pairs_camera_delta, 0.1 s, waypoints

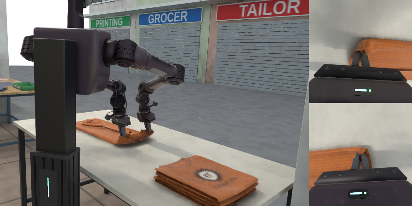R -36 168 1707, 17 91 38, 71 15 -68, 6. L -178 185 1566, 10 94 32, -72 -15 68, 6. Base. Camera 524, 5 -98 -18

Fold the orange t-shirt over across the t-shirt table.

R: position x=-12 y=-38 z=+7 rotation rx=+0.2 ry=-0.2 rz=+0.3 grip=+1 | L: position x=-12 y=-38 z=+8 rotation rx=+0.1 ry=+0.3 rz=+0.2 grip=+1 | base forward=+0 left=-1 turn_left=+0.0
